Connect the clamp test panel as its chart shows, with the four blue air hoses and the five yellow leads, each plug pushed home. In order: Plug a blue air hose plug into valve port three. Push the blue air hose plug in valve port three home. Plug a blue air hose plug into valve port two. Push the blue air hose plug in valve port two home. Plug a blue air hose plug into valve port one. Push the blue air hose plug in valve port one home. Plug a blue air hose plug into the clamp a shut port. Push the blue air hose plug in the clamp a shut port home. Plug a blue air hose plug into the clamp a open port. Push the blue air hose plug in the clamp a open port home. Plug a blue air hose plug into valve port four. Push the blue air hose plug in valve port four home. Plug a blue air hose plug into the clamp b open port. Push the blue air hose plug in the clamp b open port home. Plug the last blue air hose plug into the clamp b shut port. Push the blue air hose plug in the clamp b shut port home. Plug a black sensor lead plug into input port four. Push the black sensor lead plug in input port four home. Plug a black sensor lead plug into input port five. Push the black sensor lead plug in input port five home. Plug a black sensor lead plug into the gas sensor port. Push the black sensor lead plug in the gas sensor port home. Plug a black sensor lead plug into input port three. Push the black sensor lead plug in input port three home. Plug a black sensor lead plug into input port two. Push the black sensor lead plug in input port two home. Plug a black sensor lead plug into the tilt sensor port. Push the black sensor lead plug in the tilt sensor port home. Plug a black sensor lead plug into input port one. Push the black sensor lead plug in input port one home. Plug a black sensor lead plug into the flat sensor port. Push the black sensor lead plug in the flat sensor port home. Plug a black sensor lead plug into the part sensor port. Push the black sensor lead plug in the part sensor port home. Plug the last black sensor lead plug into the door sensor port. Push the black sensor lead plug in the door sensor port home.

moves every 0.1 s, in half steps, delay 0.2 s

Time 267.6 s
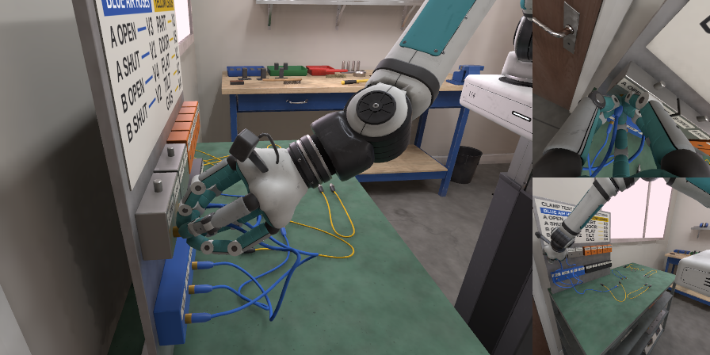C527 R481567336413549490504527596006t500490645i509497646m504508646r492511646l486495645e596475395

R494508505
R497504502
R498502501
R500502503
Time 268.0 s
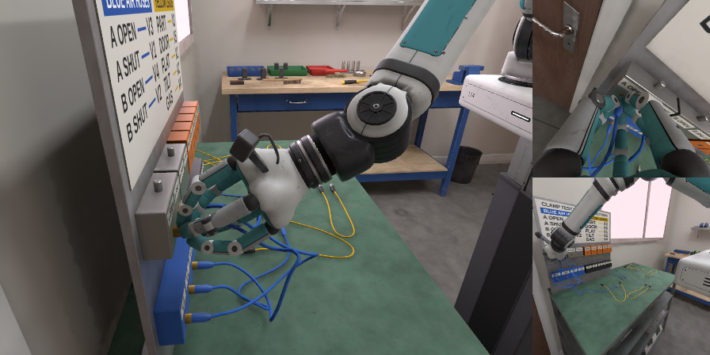C527 R481567336413549490504527596006t500490645i509497646m505508646r492511646l486495645e596474395

Rt500519487i474508479m484476479r517476479l526509481
R501502504t500507496i490503494m494491494r506491494l510503495
Rt500499500i501500500m499500500r500500501l500500501
Rm500501500r500501500l499500500
Rt500500499r500500499
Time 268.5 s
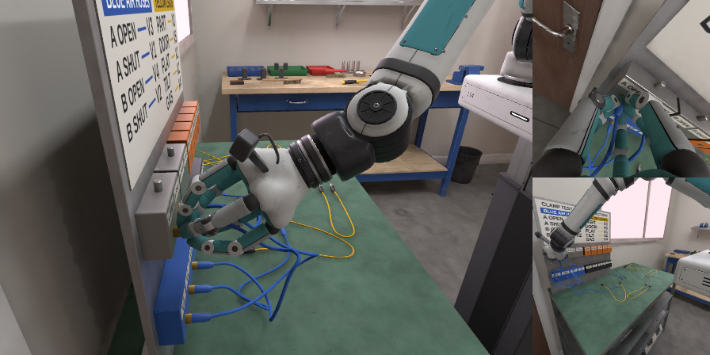C527 R481567336414549490505527596007t500489646i510497646m505509646r491511646l486495645e597474395

Rt500500499i501500499m500501499r500500498l500500498
R500498503t500498499i503499500m501502499r499502499l498500499
Rt500492500i509497500m506507499r497505499l494498499
Rt500490501i510496501m507508500r496506500l492498501
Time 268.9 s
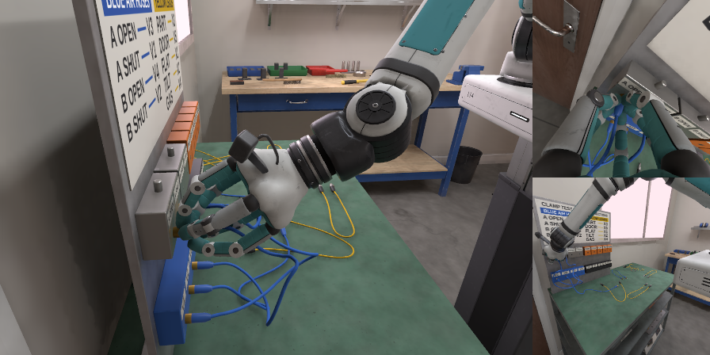C527 R481567336414550490505527596011t500487646i511497646m506510646r490513647l483494646e597474395

Rt500493501i507497501m506506501r498503501l494499501
R505496503l496499501
R512494503t500496501i506498501m503504501r498503501l495499501
R521492504t500495501i506498501m504504501r497504500l495498501
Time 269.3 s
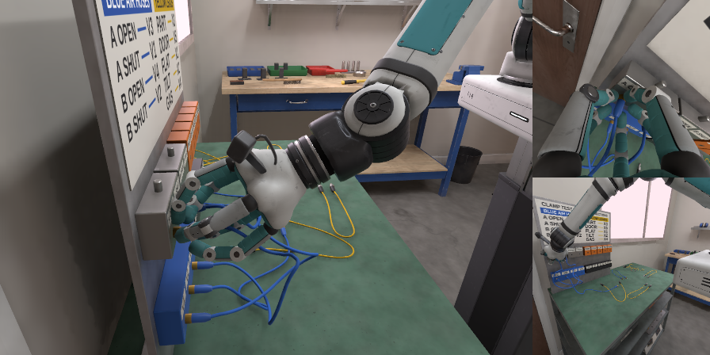C527 R481568336414550491505527596027t500479646i519494646m511517646r487518646l477492646e597474395

Rt500495500i505498500l497499500
hold
R502498503l501501500
Rl502501500
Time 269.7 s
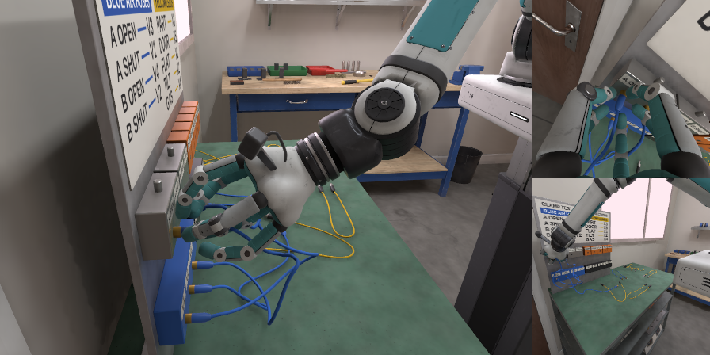C527 R484567336414550490505527596036t500474647i525492647m515521647r485521647l472491647e598472396

R505494503t500498500i502499500m501502500r499501500l500500501
R518484504t500494500i505498500m503505500r497504500l496498500
R538472506i505498500
R565464512502498499500i504499500
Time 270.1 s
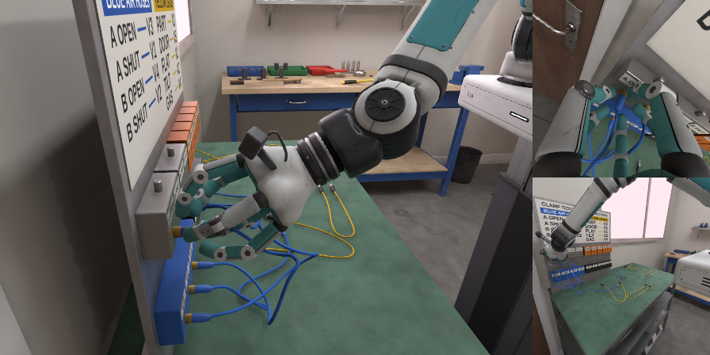C527 R484566336414550490505527596039t500473646i526491646m516522647r484522647l473492647e598472396

R587464521502496499500
R594468533503492498500r499501500l499500500
R592474543506490495500
R585480553505490493500
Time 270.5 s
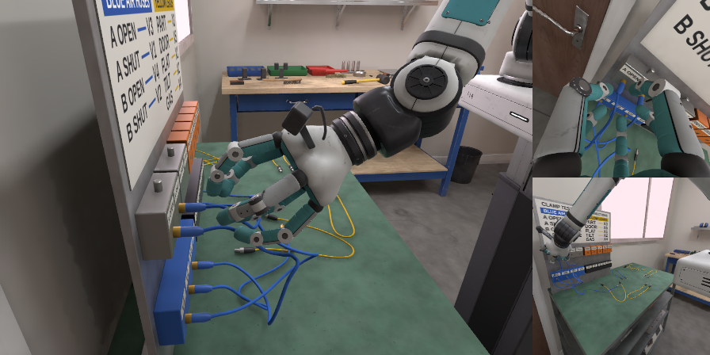C527 R497560338414550489503526596049t500467646i531490646m519526647r481526647l469490647e606461399

R579486562505490493500
R569498578507494492500
R556508588505498491500
R541518595505500491500
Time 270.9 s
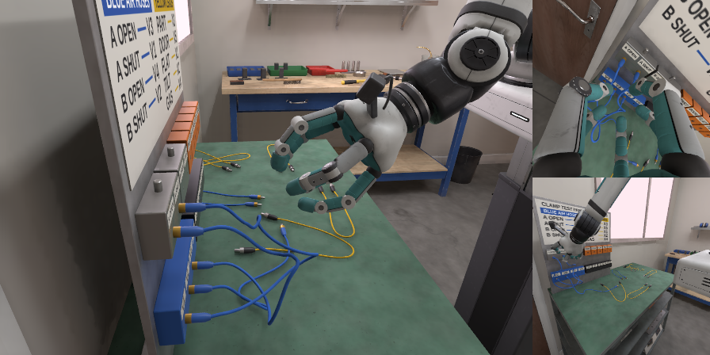C527 R515556349417554484496523597049t500467646i531490646m519526647r481527647l469490647e616447408

R529526599505502491500
R522530600503504490500
R516530599501506489500
R514532599501506489500
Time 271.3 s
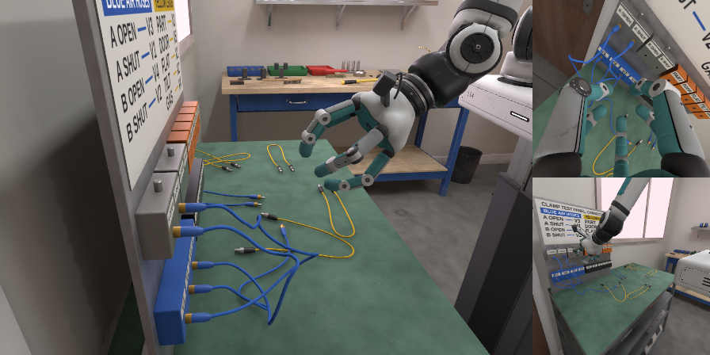C527 R524559366421559486496519598050t500467646i531490646m519526647r481527647l469490647e621441417

R511534598501508489500
R510536597501510489500
R506538595501510489500
R499542592500512487500
